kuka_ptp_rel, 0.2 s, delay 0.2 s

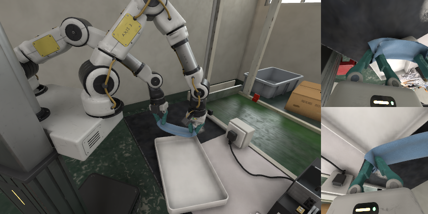R joints 40 35 -26 123 32 29 95, 210 -484 84, 1 0 -100, 9 100 0, 2. L joints -64 58 7 73 9 41 55, 223 -335 83, -13 -21 -97, -8 -97 22, 4. Torso joints 634. Camera -322 -505 522, 81 26 -53, 31 -95 0

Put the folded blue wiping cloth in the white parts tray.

R: PTP_REL {A1 3.89, A2 0.20, A3 -1.93, A4 0.86, A5 2.01, A6 -0.18, A7 0.03}
R: GRIP(0.5)
L: PTP_REL {A1 0.21, A2 1.02, A3 2.83, A4 -0.89, A5 -1.15, A6 -1.25, A7 -6.13}
L: GRIP(6.2)
